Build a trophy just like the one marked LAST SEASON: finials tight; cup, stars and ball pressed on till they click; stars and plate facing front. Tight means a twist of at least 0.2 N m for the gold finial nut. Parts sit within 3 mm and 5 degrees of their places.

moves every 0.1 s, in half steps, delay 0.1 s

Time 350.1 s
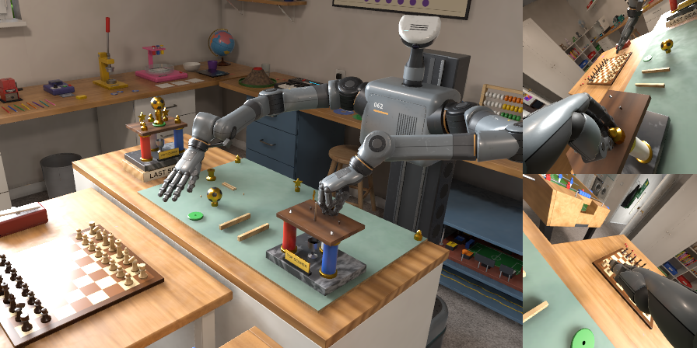C524 R447671593500600500447500415029t559603574i533643596m506653601r478644597e510622690 L550658544498600500600502509001t508463621i525440626m506452622r487458557e664600534

L504502514502582499500t513466483i498528488m500515491r500499499e475522495
R503496501 L506502513502588499500e458554492
L509502511502588499500e445552493
R503498501 L511502509502558499500t513465483i498529488m500515491e460526498
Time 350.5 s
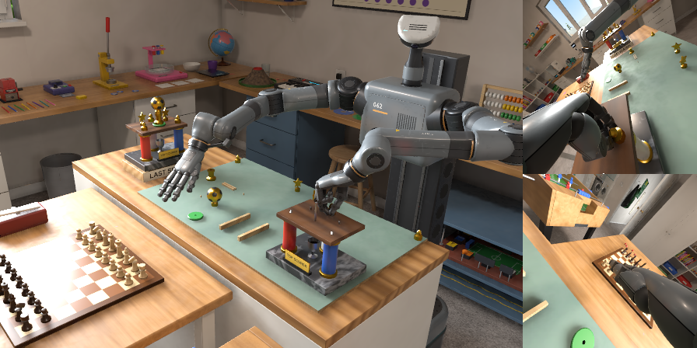C524 R447671593500600500447500415029t559603574i533643596m506653601r478644597e510622690 L549657545497600501586503449000t508463621i525439626m506453622r486457556e658605533

R503496501 L513502508502524499500
R506494501 L513502506501506497500m500515491
Lt513464482
Li498530487m500516490
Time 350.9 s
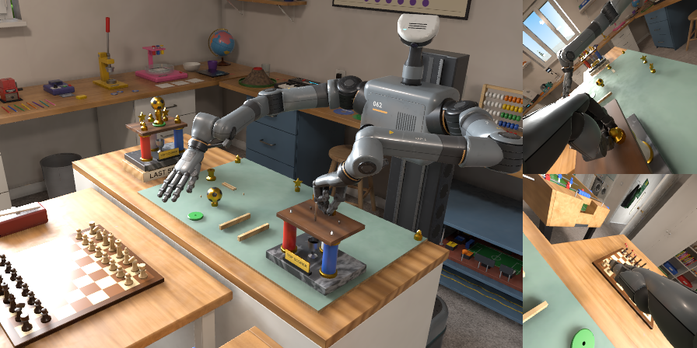C524 R447671593500600500447500415029t559603574i533643596m506653601r478644597e510621689 L548657546497600503570504429000t508463622i525440627m506453623r486457556e653608533

L513504506t513464482
R504496502
R504494502
R503494505 L513504506t513465483i498526489m500515490
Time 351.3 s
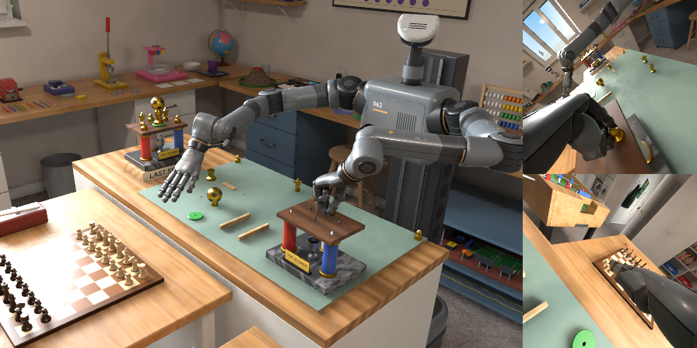C524 R447671593500600500447500415029t559603574i533643596m506653601r478644597e510621689 L548657546497600503571504429000t508463622i525440627m506453623r486457556e653608533

Lt511474490i498521492m500507495r500501503
Lt507495499i500504497m500490500r500503506
R504496499 Lt508512502i501492498m500479502r500501507
Lt508514502i501492498m500483502r500501508
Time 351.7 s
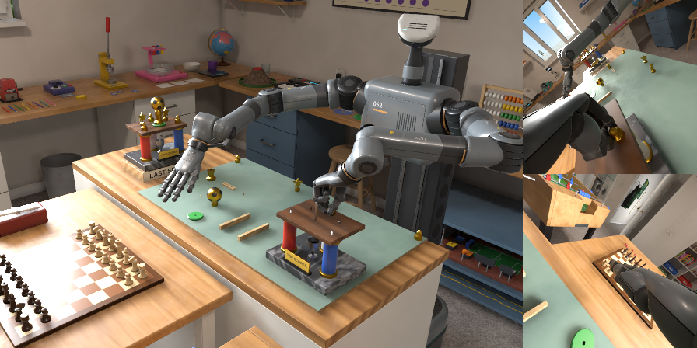C524 R447671593500600500447500415029t559603574i533643596m506653601r478644597e510621689 L549657545497600503571504429005t508464622i525437627m506448622r487459560e653608533

Lt510515502i501492498m500487502
R501496504 L502500503t507509500i500495499
Lt502503500i500499500m500497500
Lt499498500
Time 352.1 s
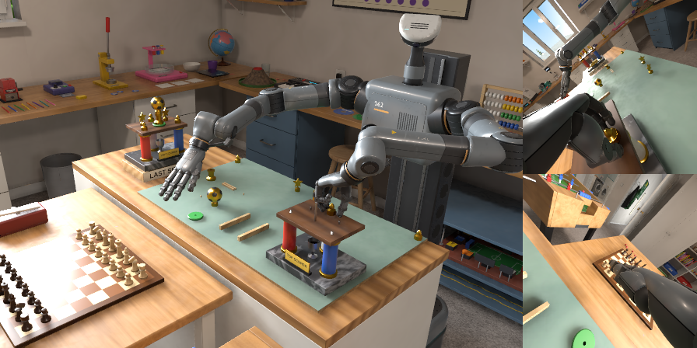C524 R448670593500600500447500415029t559603574i533643596m506653601r478644597e510621689 L550657546498600503570503429034t519480624i526428624m506431625r487460567e654608533

R500502500 L498500501
Lt498496500i500501500
hold
hold
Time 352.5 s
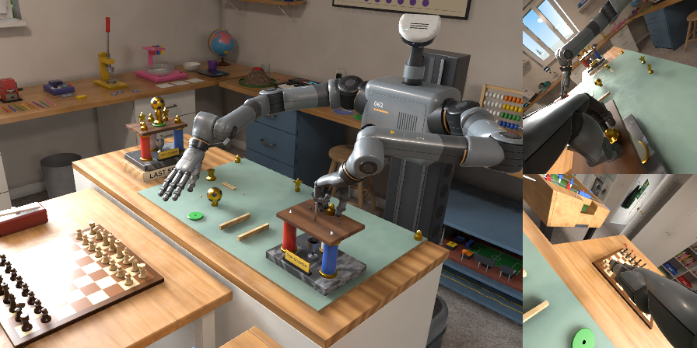C524 R447671593500600500447500415029t559603574i533643596m506653601r478644597e510621689 L550657546498600503570503429030t517477624i526430625m506430625r487460567e653608533

R501500497 L502500499t499498500
R502500496
L502500499500494500500
L502502499500462500500
L500502500500426500500t500500499
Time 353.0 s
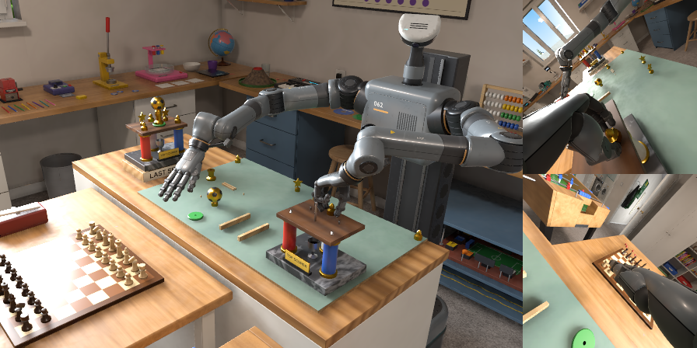C524 R448671593500600500447500415029t559603574i533643596m506653601r478644597e510621689 L550657546499600503571503430029t516475624i526430625m506430625r487460567e654608533

L501502502500414500500t501501499
L502500503500416500500
L501500504499418503500t501502500
L498500504499414503500t501501501e507520500
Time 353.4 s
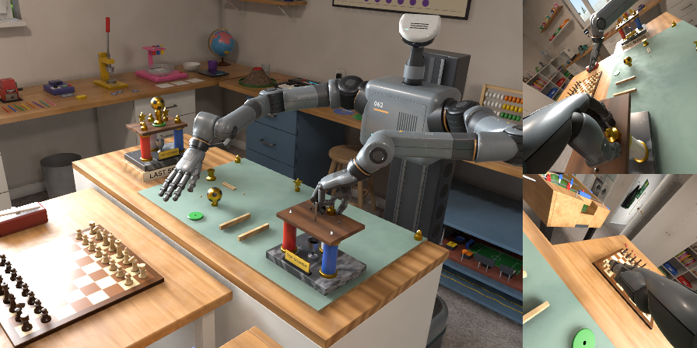C524 R448670593500600500447500415029t559603574i533643596m506653601r478644597e510621689 L550658546499600501599501490029t516476623i526430625m506430625r487460567e664603534

L498500501499410503500
R500498500 L500500500498406501500
L498500501498420501500
L497500499498456501500
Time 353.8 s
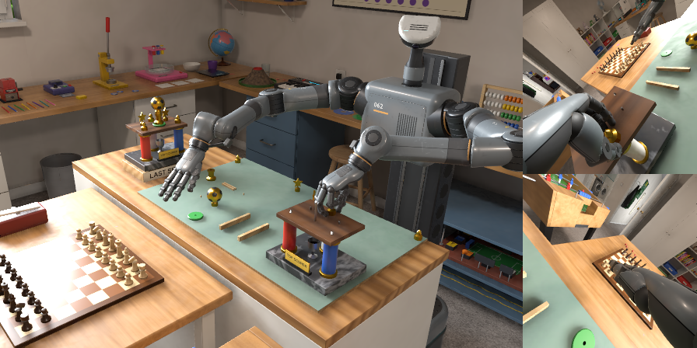C524 R448670593500600500447500415029t559603574i533643596m506653601r478644597e510622689 L550658546498600500588502547030t517476624i526430625m506430625r487460567e661607533

L499500498498486501500
hold
Lt500499500i500504500m500504500
Li500505500m500505500
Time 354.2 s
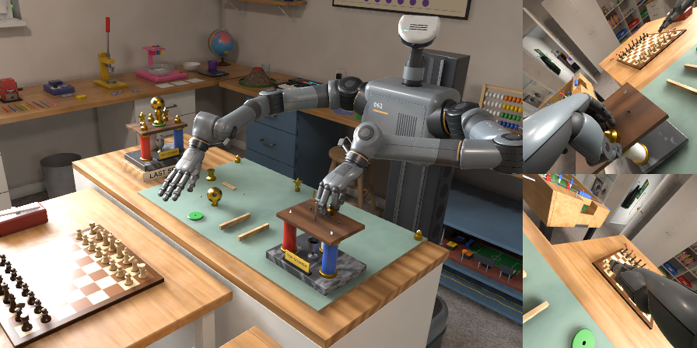C524 R448670593500600500447500415029t559603574i533643596m506653601r478644597e510622689 L550658546498600498577503564030t517477624i526430625m506430625r487460567e657609533

Li500505500m500505500
Li500505500m500505500
Li500505500m500505500
Li500505500m500505500
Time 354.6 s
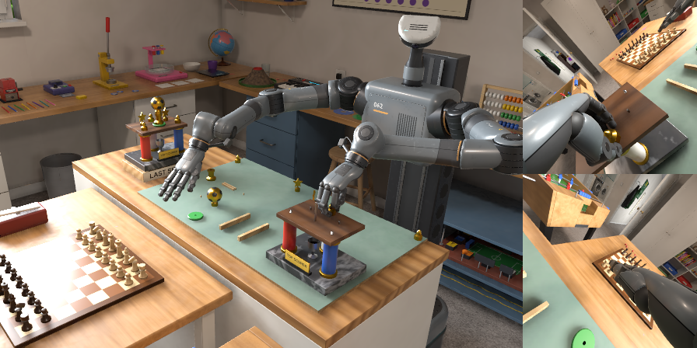C524 R448670593500600500447500415029t559603574i533643596m506653601r478644597e510622689 L550658546498600498577503564024t517477624i525436625m506436625r487460567e657609533

Li500501500m500505500
Lt501486497i500506498m500505498r500500499
L501500502t503471491i499512495m500511494r500500497
Lt504460483i498519492m500517490
L500500500500516500500m500518490r500500497
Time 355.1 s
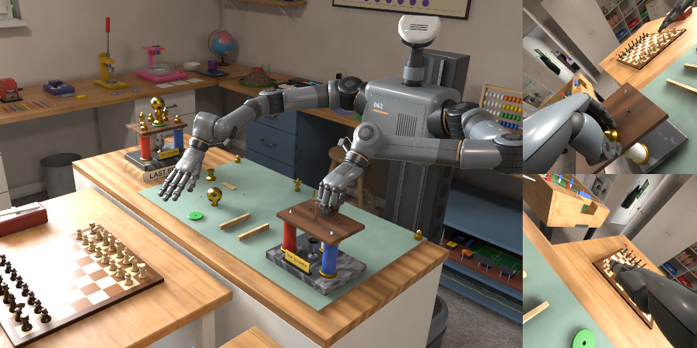C524 R448670593500600500447500415029t559603574i533643596m506653601r478644597e510622689 L550658546498600498577503564018t517474623i525439624m506440625r487459566e657609533

L500500500500558500500t505462484i498521492m500519490r500500497e540482502
L500500500500576500500r500500497
L500498500501546502500t502463484i498522491r500500497
hold
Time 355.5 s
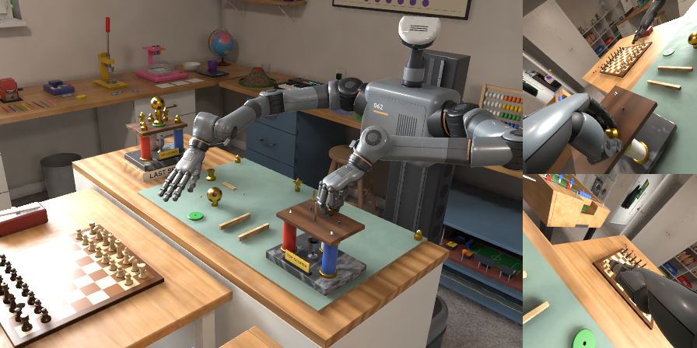C524 R448670593500600500447500415029t559603574i533643596m506653601r478644597e510622689 L550658546498600500594502534016t521472623i525438625m506441624r487459562e663606534

R498502504 L498500504498504501500t498464484r500499497
hold
L498500504t497463483i498523490r500499498
hold
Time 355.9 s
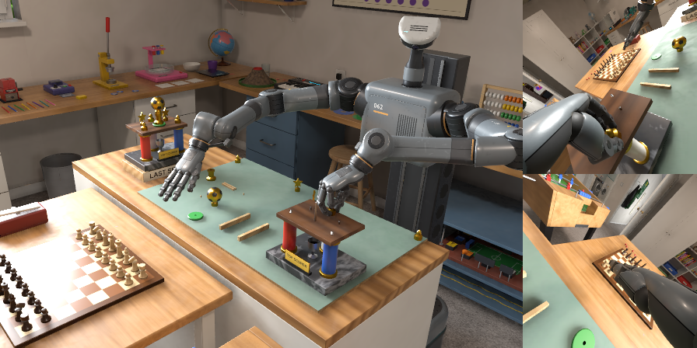C524 R448670593500600500447500415029t559603574i533643596m506653601r478644597e510622689 L550658546497600500596503529016t522472623i525438625m506442624r487459558e664606534

Lt496463483r500499499
hold
R500500500 L499500503500510500500
L499500503500536500500
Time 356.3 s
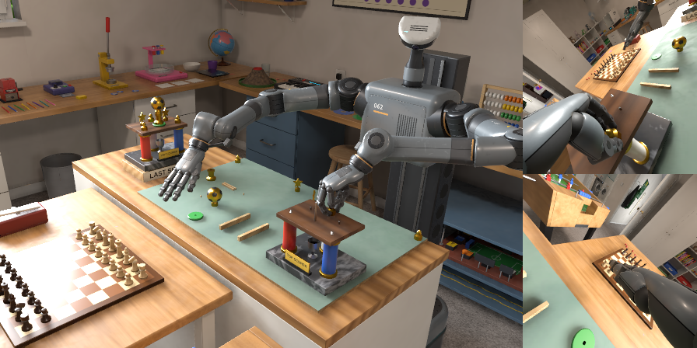C524 R448670593500600500447500415029t559603574i533643596m506653601r478644597e510622689 L550658546497600500596503528016t521472623i525438625m506442624r486457557e664606534

L499500503500548500500t496463483m500517491
L499500503500530500500
hold
Lt495464483
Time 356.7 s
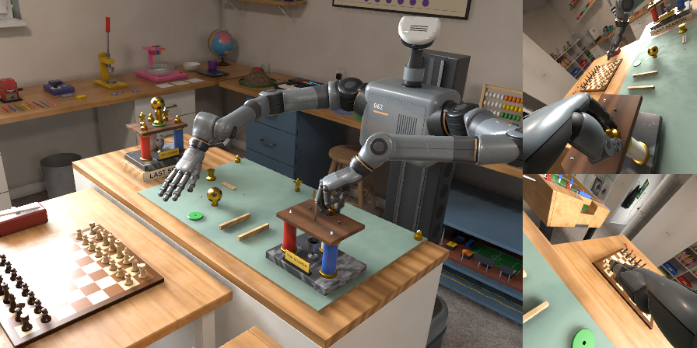C524 R448671593500600500447500415029t559603574i533643596m506653601r478644597e510622689 L550658546497600501600503505015t521472623i525439625m506441624r486457557e665605534

hold
L499500503500512500500
L501500502500536500500t494464484
L501500502499548498500
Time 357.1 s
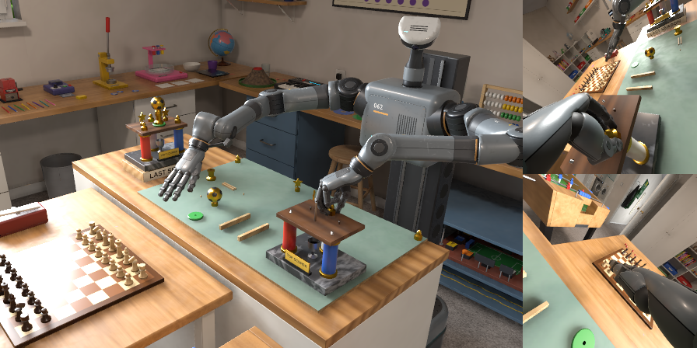C524 R448670593500600500447500415029t559603574i533643596m506653601r478644597e510622689 L550658546497600501600503493016t521472623i525438625m506441625r486457557e665605534

L499500503499530498500
hold
L501500502t493464484
hold
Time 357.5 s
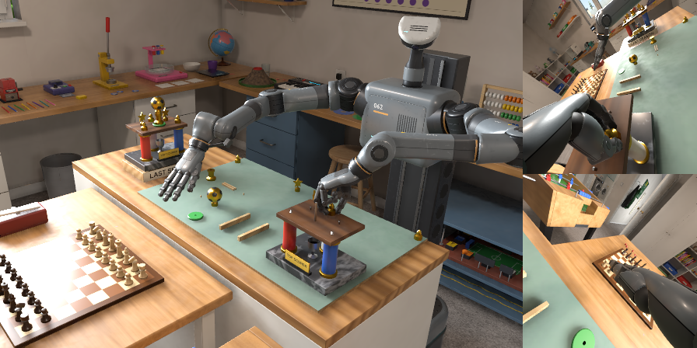C524 R448671593500600500447500415029t559603574i533643596m506653601r478644597e510622689 L550658546497600501598503481016t520472623i525438625m506441625r486457557e664605534

Lt496477492i499514495m500511495
L501500502502504499500t499496499i500502499m500502499
Lt501501500i500499500m500499500
Lt500501500i500499500m500498500
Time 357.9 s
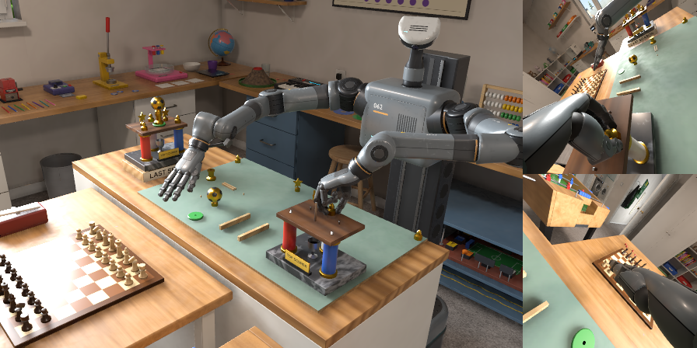C524 R448671593500600500447500415029t559603574i533643596m506653601r478644597e510622689 L550658546497600501598503481018t521473624i525437625m506440625r486457557e664605534

Lt500502500i500498500m500498500
Lt499502500i500498500m500498500
Lt498506500i501493500m500491500r500501503
Lt497506500i501494500m500490499r500501505
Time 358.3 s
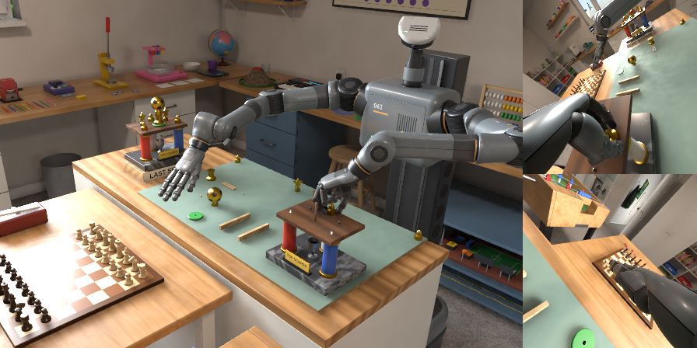C524 R448671593500600500447500415029t559603574i533643596m506653601r478644597e510622689 L550658546498600501598502480023t521475623i525435625m506437625r486457557e664605534

Lt496505500m500493499r500501505
Lt496503500i500499500m500499500r500501505
Lr500501505
Lt498500500
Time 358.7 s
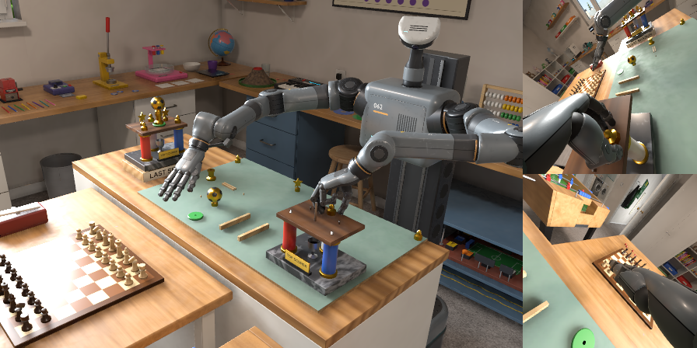C524 R448671593500600500447500415029t559603574i533643596m506653601r478644597e510622689 L550658546498600501598502480035t516480623i526429625m506429625r487459565e664605534

hold
Lt499499500
hold
Lt500498500
hold
L500500500500490500500
L500500500500466500500
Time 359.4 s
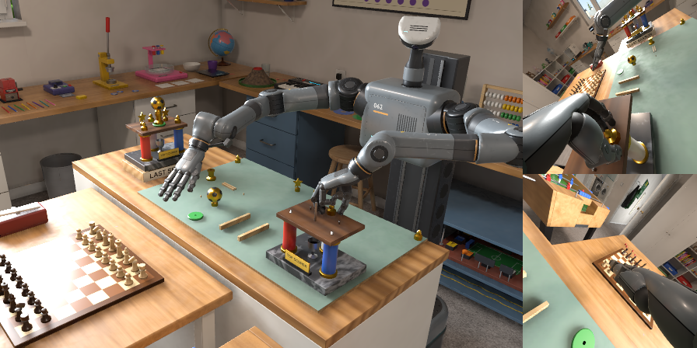C524 R448671593500600500447500415029t559603574i533643596m506653601r478644597e510622689 L550658546498600501598502481033t515479623i526430625m506430625r487460566e664605534

L500500500500448500500t501499501
L500500500498442501500
L498500501498450501500t501499500
L498502501501474502500
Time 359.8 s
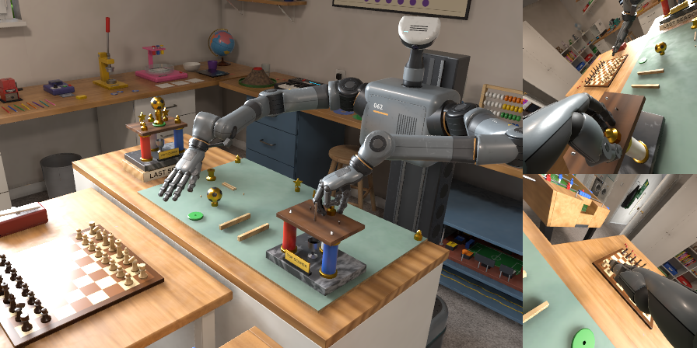C524 R448670593500600500447500415029t559603574i533643596m506653601r478644597e510622689 L550658546498600500598502522032t516478624i526430625m506430625r487460566e664605534

hold
L500500500
Lt501495500i499506500m500505500e500492500
Lt500494500
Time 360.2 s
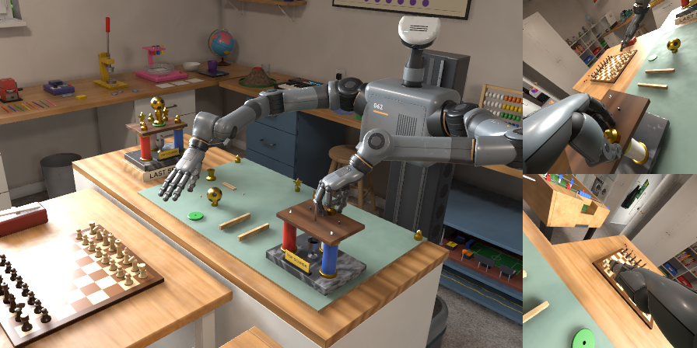C524 R448670593500600500447500415029t559603574i533643596m506653601r478644597e510622689 L550658546497600500597502525031t516477624i526430625m506430625r487460566e664606534

R500500500 Li499507500m500506500
Lt500500499i499507500m500506500
Lt500501500i499507500m500506500
Li500502499m500506500
